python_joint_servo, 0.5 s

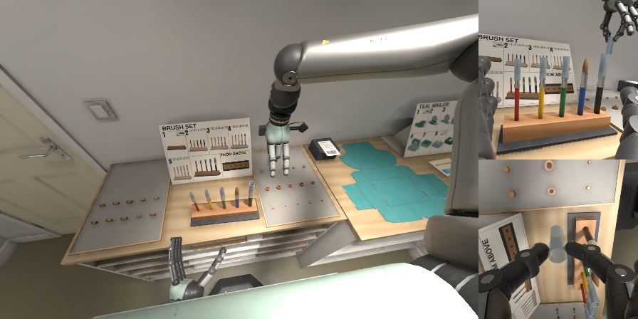R joints 123 33 -119 107 -73 23 -20, 512 -185 278, 0 0 -100, -100 -1 0, 15, tips 0 -18 144, 23 88 140, 0 15 147, -23 88 140. L joints -61 -8 2 119 -40 45 67, 268 94 164, 90 -32 31, -33 -94 0, 126, tips 0 76 145, 23 -74 147, 0 -74 147, -23 -74 147. Torso joints 836. Base. Head -8 48. Camera 130 -12 701, 66 -9 -74, -14 -99 0
right.servo_j([2.154, 0.584, -2.077, 1.873, -1.278, 0.405, -0.355])
right.gripper.move(0.015)
right.move_thumb(0.000, -0.018, 0.144)
right.move_index(0.023, 0.088, 0.140)
right.move_middle(0.000, 0.015, 0.147)
right.move_ring(-0.023, 0.088, 0.140)
left.servo_j([-1.073, -0.146, 0.037, 2.078, -0.693, 0.778, 1.171])
left.gripper.move(0.126)
left.move_thumb(0.000, 0.076, 0.145)
left.move_index(0.023, -0.074, 0.147)
left.move_middle(0.000, -0.074, 0.147)
left.move_ring(-0.023, -0.074, 0.147)
torso.move(0.836)
base.move(0.000, 0.000, 0.000)
head.move(-0.140, 0.839)

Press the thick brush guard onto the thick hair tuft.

right.servo_j([2.173, 0.447, -1.985, 2.041, -1.205, 0.420, -0.024])
right.gripper.move(0.000)
right.move_thumb(0.000, -0.015, 0.143)
right.move_index(0.023, 0.091, 0.138)
right.move_middle(0.000, 0.010, 0.145)
right.move_ring(-0.023, 0.089, 0.139)
left.servo_j([-1.072, -0.146, 0.037, 2.077, -0.693, 0.778, 1.171])
left.move_middle(0.000, -0.073, 0.147)
left.move_ring(-0.023, -0.073, 0.147)
